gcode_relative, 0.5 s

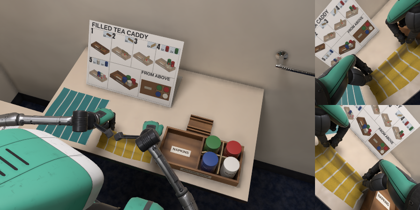R 456 -86 53, 0 0 -100, 98 20 0, 0, tips 15 37 125, 24 49 125, 6 48 126, -10 41 57, -21 41 52. L 456 80 54, 0 0 -100, -98 20 0, 0, tips 14 -37 125, 25 -50 126, 6 -50 126, -10 -42 56, -21 -42 51. Base. Camera -45 -283 1072, 54 17 -82, 30 -95 0

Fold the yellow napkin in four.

T1 G91 G1 X-39.2 Y0.8 Z28.2
T1 M100 (ring) -0.9 0.8 -0.5
T1 M100 (little) -0.3 1.1 -1.1
T2 G91 G1 X-39.4 Y0.5 Z26.0
T2 M100 (ring) -0.9 -0.4 -0.6
